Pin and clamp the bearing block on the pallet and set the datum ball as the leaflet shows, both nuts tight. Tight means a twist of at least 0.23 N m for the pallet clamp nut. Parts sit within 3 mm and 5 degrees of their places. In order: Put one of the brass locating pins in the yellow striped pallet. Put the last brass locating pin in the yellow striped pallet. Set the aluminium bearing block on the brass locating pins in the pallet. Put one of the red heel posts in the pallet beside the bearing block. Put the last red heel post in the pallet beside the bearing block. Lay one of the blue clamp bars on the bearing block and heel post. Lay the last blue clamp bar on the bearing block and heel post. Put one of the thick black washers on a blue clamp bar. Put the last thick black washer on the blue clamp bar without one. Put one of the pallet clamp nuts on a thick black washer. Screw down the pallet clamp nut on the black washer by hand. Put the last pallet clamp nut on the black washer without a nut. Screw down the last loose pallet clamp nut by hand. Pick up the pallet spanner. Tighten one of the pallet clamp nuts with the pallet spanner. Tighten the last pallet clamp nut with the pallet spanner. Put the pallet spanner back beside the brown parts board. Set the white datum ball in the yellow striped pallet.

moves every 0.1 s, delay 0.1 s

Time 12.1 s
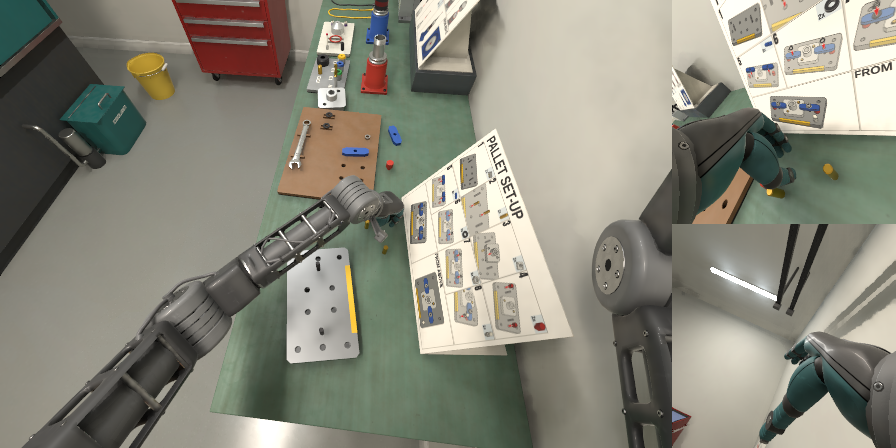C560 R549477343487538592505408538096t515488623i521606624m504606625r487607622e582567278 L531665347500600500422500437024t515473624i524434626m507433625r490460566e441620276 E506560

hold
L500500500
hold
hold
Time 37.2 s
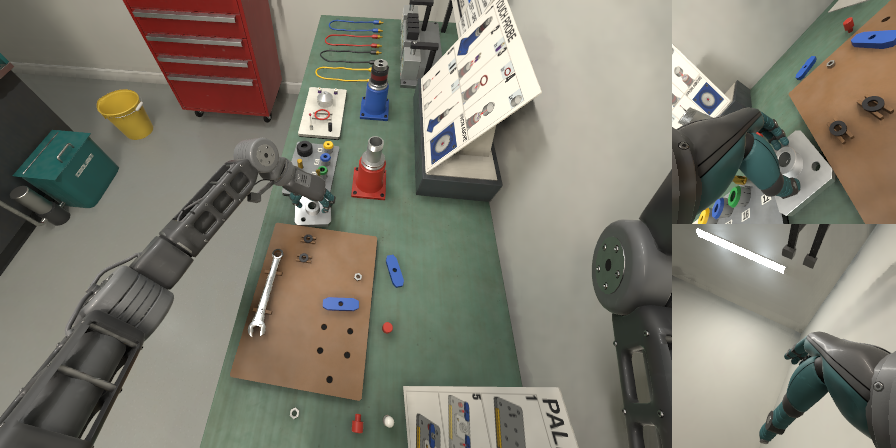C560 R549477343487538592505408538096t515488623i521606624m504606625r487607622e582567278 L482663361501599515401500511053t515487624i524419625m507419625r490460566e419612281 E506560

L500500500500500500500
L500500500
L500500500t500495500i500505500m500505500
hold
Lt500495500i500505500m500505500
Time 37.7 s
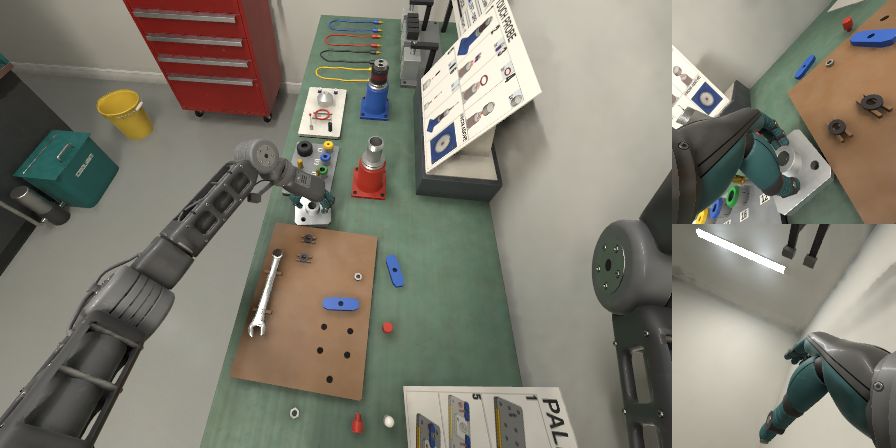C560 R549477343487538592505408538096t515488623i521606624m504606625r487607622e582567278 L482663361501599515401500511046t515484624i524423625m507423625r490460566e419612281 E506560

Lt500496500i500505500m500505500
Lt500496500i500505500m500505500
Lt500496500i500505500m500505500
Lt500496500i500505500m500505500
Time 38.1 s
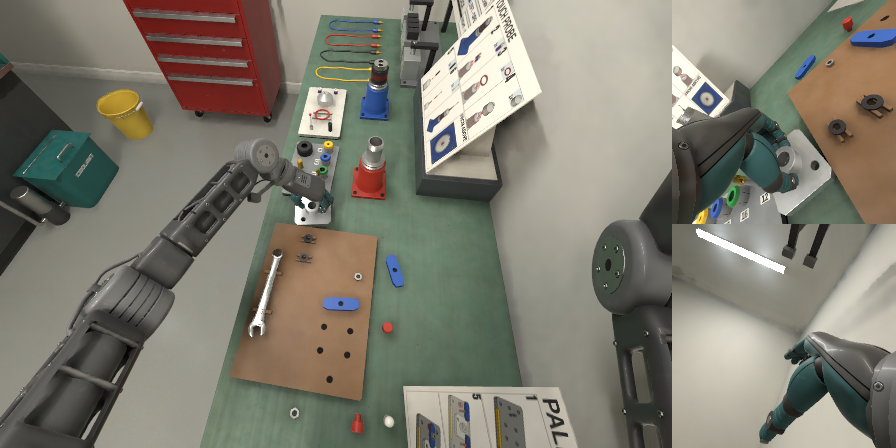C560 R549477343487538592505408538096t515488623i521606624m504606625r487607622e582567278 L482663361501599515401500511036t515480624i524428626m507428625r490460566e419612281 E506560

Lt499500500i500501500m499500500
Lt500490498i499505499m499504498r500500499
Lt502479494i499510497m499509496r500500497
Lt503472491i499514496m500513495
Lt503474492r500500497
Lt502474492i498515496m500514496r500500497
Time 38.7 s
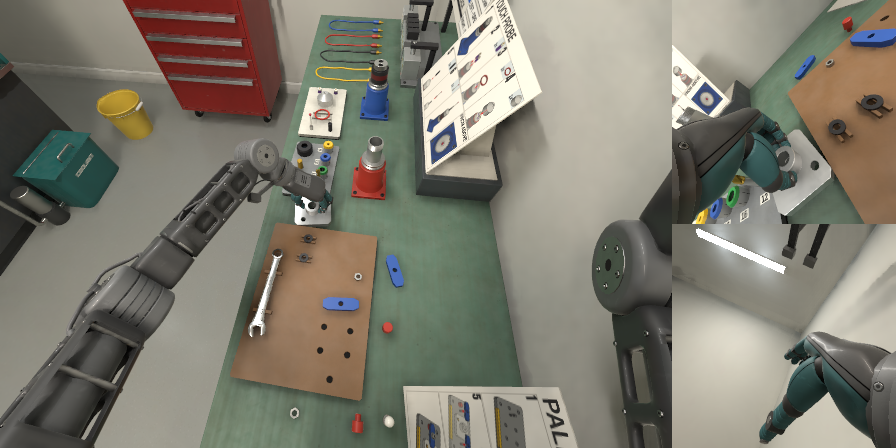C560 R549477343487538592505408538096t515488623i521606624m504606625r487607622e582567278 L482663361501599515401500511032t515476624i524430625m506429625r490460563e419612281 E506560

hold
Lr500499497
hold
L500497500t503473492r500499497
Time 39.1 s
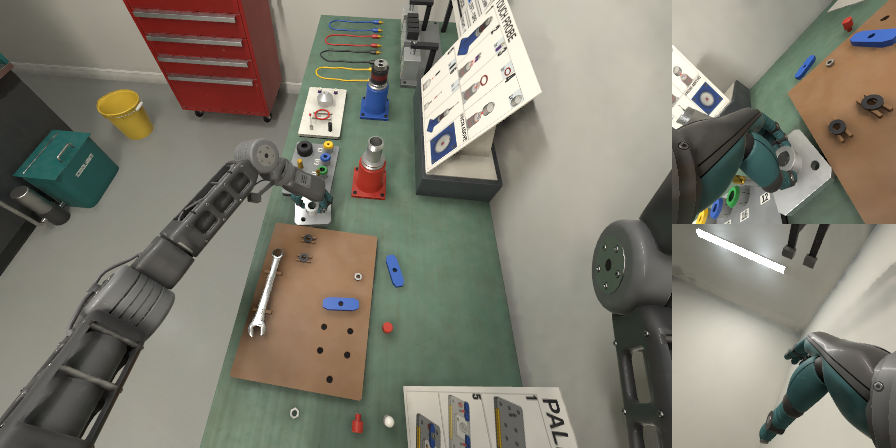C560 R549477343487538592505408538096t515488623i521606624m504606625r487607622e582567278 L482663361501599515401500511032t515477624i524430625m506430625r490459559e419612281 E506560

L500494500
L500489500
L500484500r500499499
L500480497500502500500
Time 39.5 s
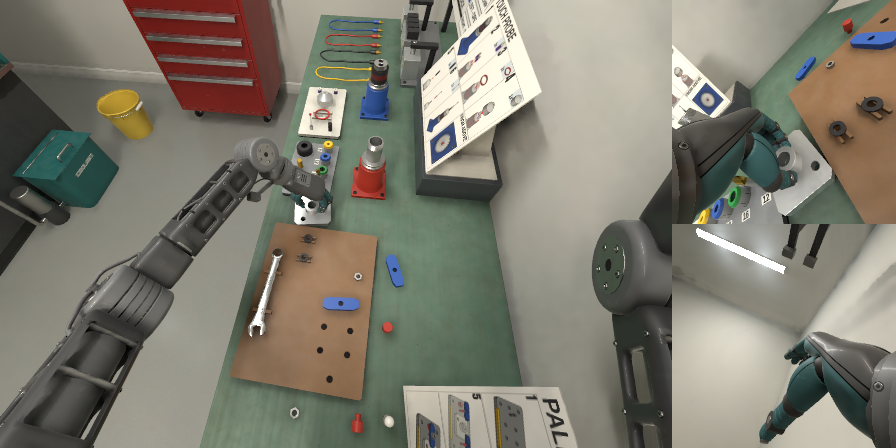C560 R549477343487538592505408538096t515488623i521606624m504606625r487607622e582567278 L482660361501599515401499511032t515477624i524430625m506430625r490459557e418611281 E506560

L500476491499505500500
L501474481499511500500
L502474472498516500500
L502479467498518501500
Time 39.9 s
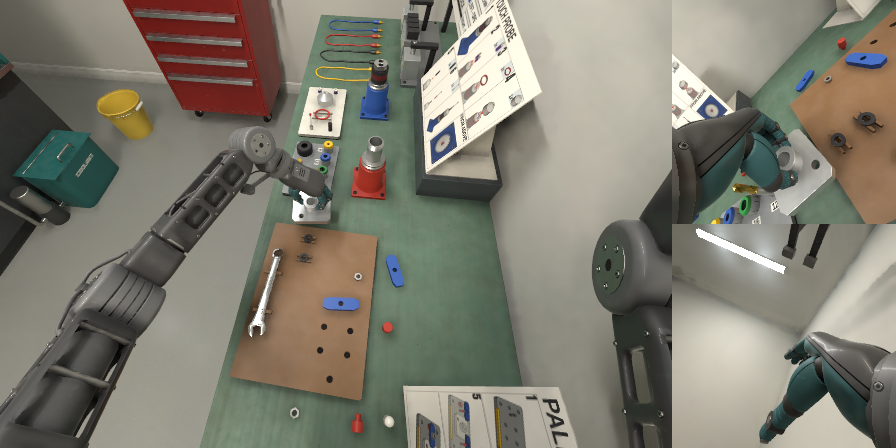C560 R549477343487538592505408538096t515488623i521606624m504606625r487607622e582567278 L483651355503599514402500522032t516477624i524430625m506430625r490458557e414610281 E506560

L501483466498518501500
L501487466498519501500
L502489466497519501500
L503492466497519501500e494500497
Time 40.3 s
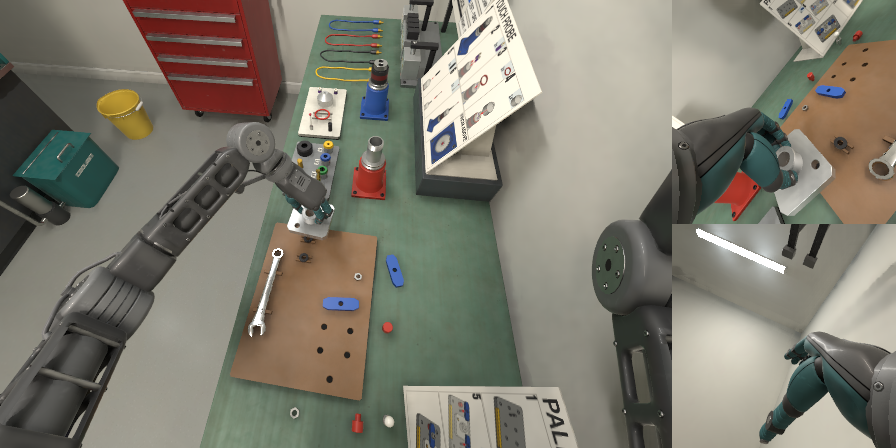C560 R549477343487538592505408538096t515488623i521606624m504606625r487607622e582567278 L483644341505599511411499547032t516477624i524430625m506430625r490458557e411611279 E506560

L502495466498519500500e494500498
L501498466498519501500
L502499466498518501500
L503498466498518501500
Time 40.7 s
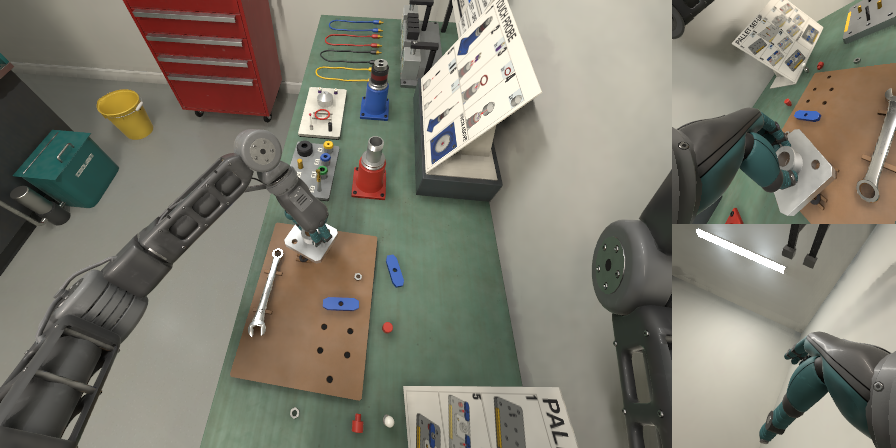C560 R549477343487538592505408538096t515488623i521606624m504606625r487607622e582567278 L484643326506600507427499569032t516477624i524430625m506430625r490458557e409612278 E506560

L502499466498519501500
L502499466498519502500e498500499
L502499466499518502500e495494502
L502498467499518502500e494490504
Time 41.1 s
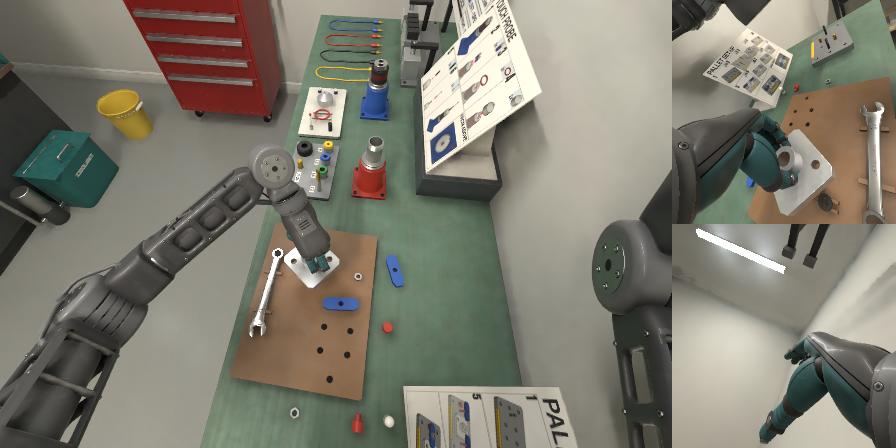C560 R549477343487538592505408538096t515488623i521606624m504606625r487607622e582567278 L486643312505600504448499586032t516477624i524430625m506430625r490458557e408612277 E506560

L502499466498519501500e494487506
L503499466498519501500e495484508
L502499466499518502500e498486507
L502499466499518502500t501473492r500499499e500487507
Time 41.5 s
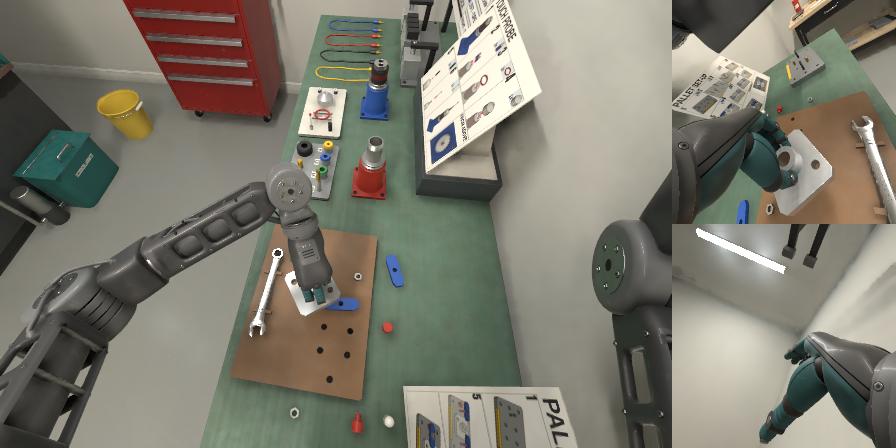C560 R549477343487538592505408538096t515488623i521606624m504606625r487607622e582567278 L487643297504600501473500596032t516477624i524430625m506430625r490458557e406606280 E506560

L502500466499519502500e503489507
L502500466499518502500e504488508
L502500468500517502500e506490507
L502500480500511501500e505494505
